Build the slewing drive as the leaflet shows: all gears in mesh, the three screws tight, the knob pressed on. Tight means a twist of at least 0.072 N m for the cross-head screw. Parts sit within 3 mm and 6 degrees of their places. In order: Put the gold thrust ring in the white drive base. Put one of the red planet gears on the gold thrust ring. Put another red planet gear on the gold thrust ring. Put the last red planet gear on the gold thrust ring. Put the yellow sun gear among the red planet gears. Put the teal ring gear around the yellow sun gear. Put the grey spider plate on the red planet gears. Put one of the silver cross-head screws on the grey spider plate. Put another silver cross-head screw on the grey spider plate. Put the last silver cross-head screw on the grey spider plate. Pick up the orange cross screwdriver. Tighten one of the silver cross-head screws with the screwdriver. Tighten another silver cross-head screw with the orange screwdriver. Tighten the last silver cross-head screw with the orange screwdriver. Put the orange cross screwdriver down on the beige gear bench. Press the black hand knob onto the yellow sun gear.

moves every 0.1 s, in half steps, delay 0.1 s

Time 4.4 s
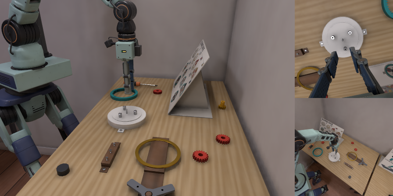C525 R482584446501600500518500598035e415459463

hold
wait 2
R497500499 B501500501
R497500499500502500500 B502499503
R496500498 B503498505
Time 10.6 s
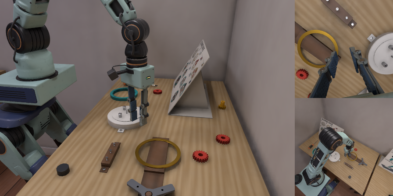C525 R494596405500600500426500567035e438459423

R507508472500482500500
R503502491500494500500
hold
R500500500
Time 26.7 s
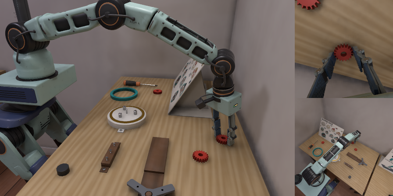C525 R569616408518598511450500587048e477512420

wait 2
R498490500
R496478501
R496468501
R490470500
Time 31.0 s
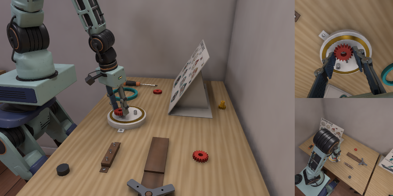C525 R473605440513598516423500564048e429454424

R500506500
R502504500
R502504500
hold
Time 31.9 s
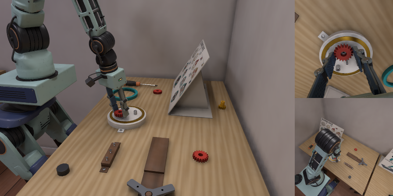C525 R473607440513598516423500564048e431456423

R500510500
R500508500
R500508500
hold
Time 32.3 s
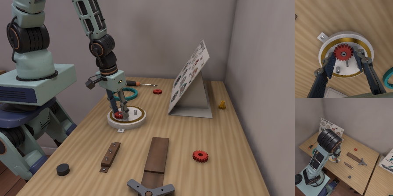C525 R473609440514598516423500564048e433457422

hold
R500502500500500500514
R500502500500500500510
hold
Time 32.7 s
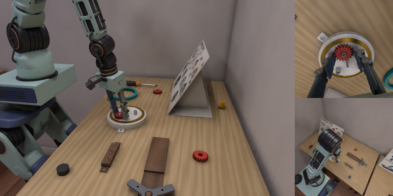C525 R473609440514598516423500564055e434457422

R500502500
hold
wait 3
R500488500
R500474500
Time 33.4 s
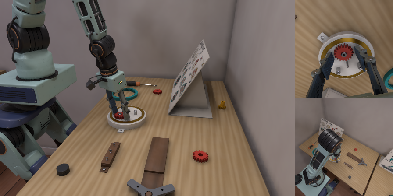C525 R473609440514598516423500564059e434457422

R498468500
R504470497500502500504
R531474478498514502500
R560478459497528505500
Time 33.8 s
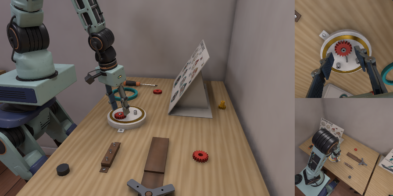C525 R473603440514598516424500565059e428453424

R570482451497534505500
R570484451495536505500
R572492446495536507500e540516519
R573502444497534507500
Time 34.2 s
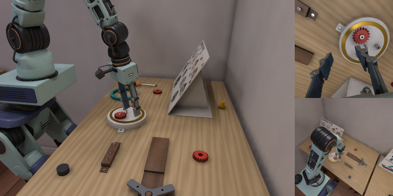C525 R487598429513599510442499581062e431454428

R577506441497534507500
R577504441497534505500
R579506441497534505500
R578506439497536505500
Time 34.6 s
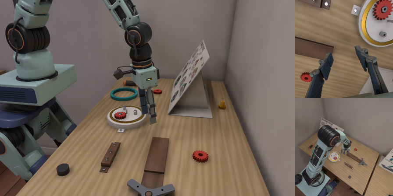C525 R503599416510599506465498594062e443461428

R578506439497536507500
R577506441497534507500
R576508439497534505500
R577508441497534505500
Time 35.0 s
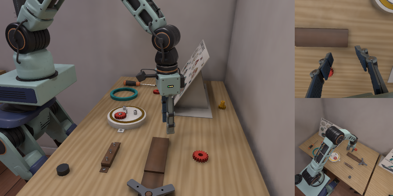C525 R520600403505600502491498600062e456472427

R577506443497534505500
R574508446499532504500
R556522459498520500500
R536536473498508498500
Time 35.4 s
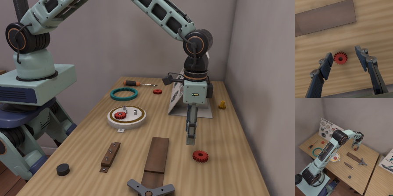C525 R536602390500600501517499599062e467488423

R526540485
R522538486
R515526491
hold
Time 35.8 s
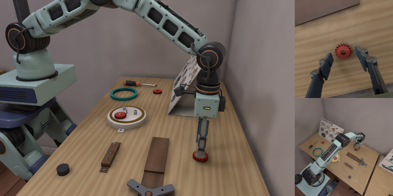C525 R542610386500600500521500598062e472499420

R500498500
hold
R500500500500500500497
R500506500500500500507
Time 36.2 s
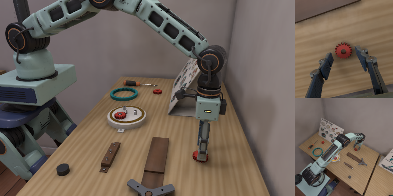C525 R543611385500600500520500598062e473500420

R500514500
R500516498
R502516498
R500516498500498500500
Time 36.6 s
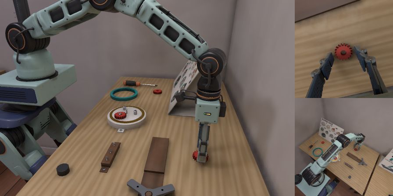C525 R543614385500600500520500598059e473502419

R500518500
hold
hold
hold
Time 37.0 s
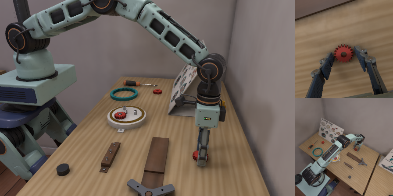C525 R543617385500600500519500598059e474504419

hold
R500500500500500500484
hold
hold
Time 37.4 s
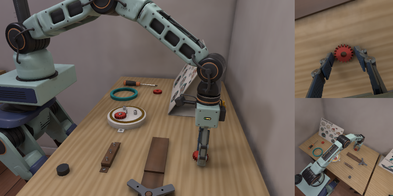C525 R543617385500600500519500598052e474504419

hold
hold
hold
R498488500
R496476503
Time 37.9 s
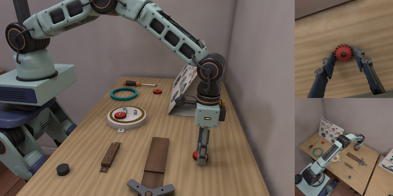C525 R543617385500600500519500598048e474504419

R497470505
R494472509
R473466531
R451460556500498500500
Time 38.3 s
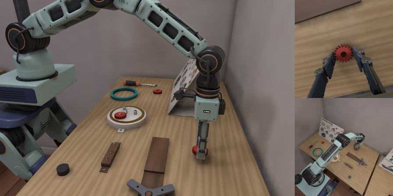C525 R542611386500600500519500598048e472499420

R439456568500496500500
R435462569500496502500
R434476571
R432490573
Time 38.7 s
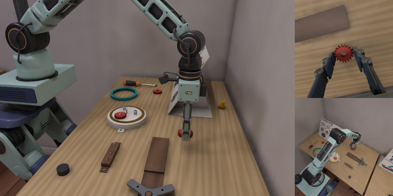C525 R530602400501600499517500598048e464480429

R430498574
R430500572
R432500571
R432500571
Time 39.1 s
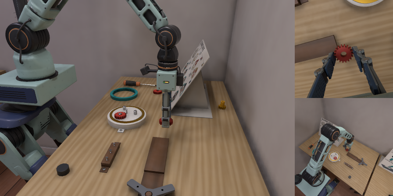C525 R515601416501600499517500599048e455469437

R432500571e465466541
R430498572
R432498571
R435500567
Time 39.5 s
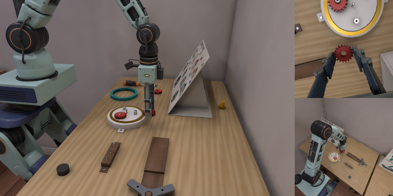C525 R500601432501600500517500599048e447461446

R452506549
R473512529
R483514519
R485512517
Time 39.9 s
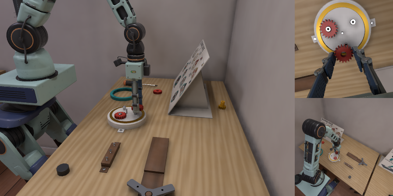C525 R490602443501600500517500598048e442458451

R488508510
R496502503
hold
hold
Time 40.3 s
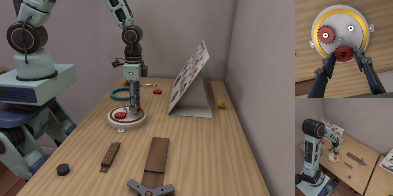C525 R487604445500600500517500599048e442458452

R500502502
R500502502500498500500
R502504500
R502504500
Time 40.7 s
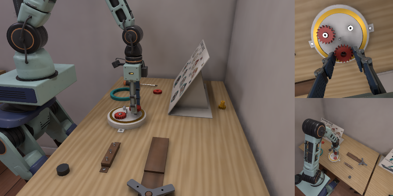C525 R487604445500600500517500599048e443458452

hold
R500502500
R500504500
R500506500
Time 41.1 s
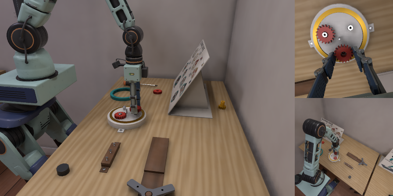C525 R488605445500600500516500599048e443459452

R500504500
R500504500
R500506500
R500508500
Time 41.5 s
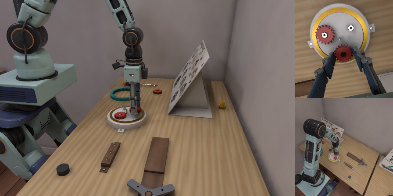C525 R488606445500600500516500599048e444459451

R500508500
R500506500
R500506500
R500508500
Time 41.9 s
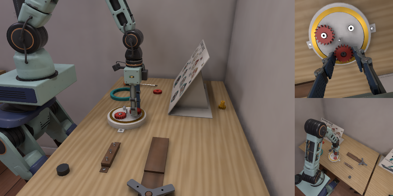C525 R488608445500600500516500599048e445460451

R500508500
R500506500
hold
hold
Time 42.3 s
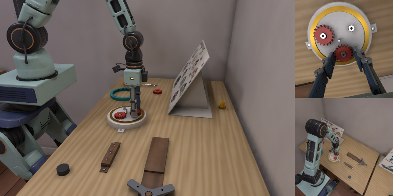C525 R488609445500600500516500599048e447461451

R500500500
hold
R500500500500500500515
R500500500500500500510
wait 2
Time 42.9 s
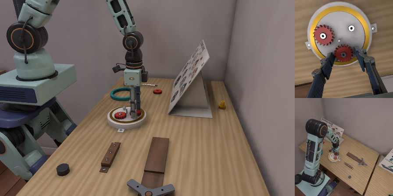C525 R488609445500600500516500599059e447461451

hold
hold
R500486500
R500474500
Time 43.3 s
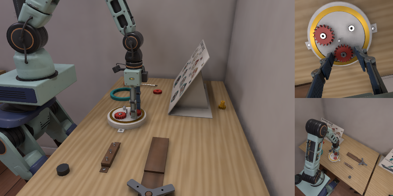C525 R488609445500600500516500599058e447461451

R500468500
R501470504500502500504
R509476527500506500500
R516482552500510500500
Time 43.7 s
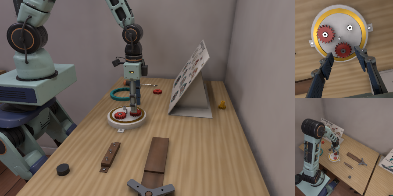C525 R488602446501600500518500598063e442458452

R520486565500512500500
R520488567500514500500
R524496579500518500500
R529502590500520500500
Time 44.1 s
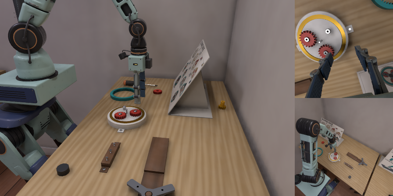C525 R492599461501600500527500596062e440458459

R531506594500520500500
R531504592502518500500
R531504594502520500500
R529506594502520500500
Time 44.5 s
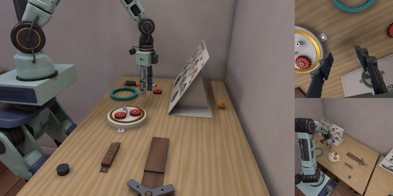C525 R499600481500600499541500591062e443462470

R530506596500520500500
R529504594500520500500
R531504594502520498500
R531506590502518498500
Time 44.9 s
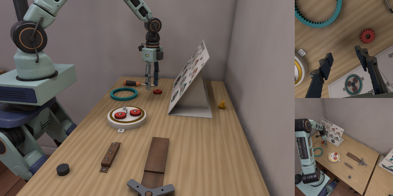C525 R506601502500600499555501583062e446469482

R524520567502510500500
R518534543
R514540530
R511538528
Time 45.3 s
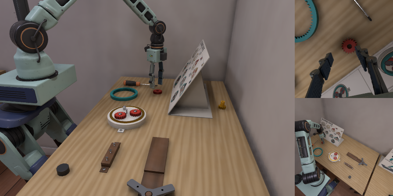C525 R511607515499600499561501579062e449478491

R508524519
R503508506
hold
hold
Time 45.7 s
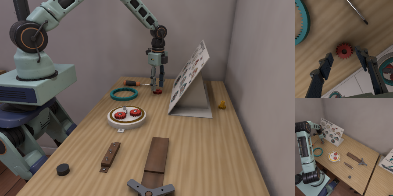C525 R512611519500600500561500579062e452483493

R502506500500502498497
R502514500
R500518500
R500518500
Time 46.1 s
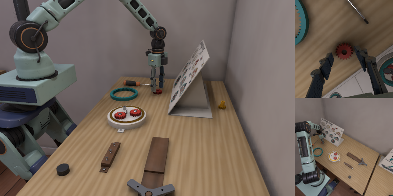C525 R512613519501600500561500579059e452483494

R500516500
R502516500500502500500
hold
hold
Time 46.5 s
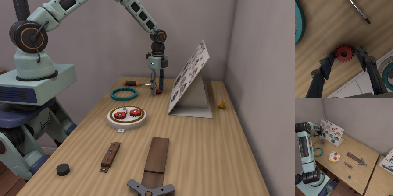C525 R513616519500600500562500578059e453486495

hold
hold
R500500500500500500485
hold
hold
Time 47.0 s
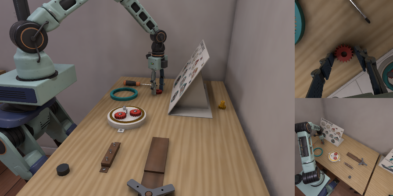C525 R513616519501600500562500578055e453486495

hold
hold
R500500500500500500495
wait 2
R500490498
R497478496
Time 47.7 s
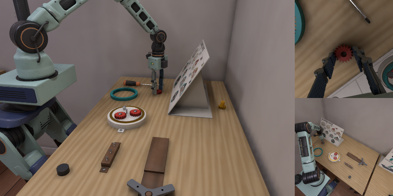C525 R513616518500600500562500578048e453486495

R497470496
R494470491
R482466469500508502500
R466460445500518502500
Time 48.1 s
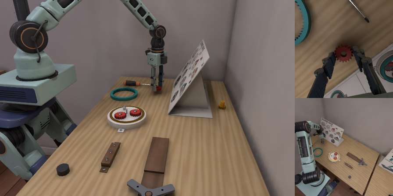C525 R511610517501600500563500578048e451482493

R460458434500520500500
R459464432498520500500
R457478429498522502500
R456494425498520502500
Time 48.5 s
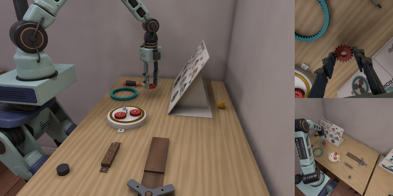C525 R503601502501600500574499567048e444470486

R455500421498520502500
R455500421498520502500
R455500423500520500500
R458500424500520500500
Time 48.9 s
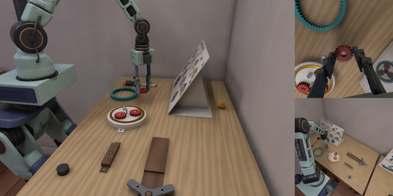C525 R492601486500600500583500555048e439463478

R457498422498520502500
R457498422498520502500
R455498423498522500500
R456500427500520500500
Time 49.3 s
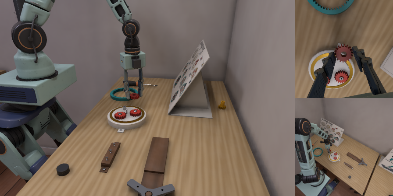C525 R483601469500600500591500541048e435457470

R466506447
R480510467498504502500
R486514476
R486514478
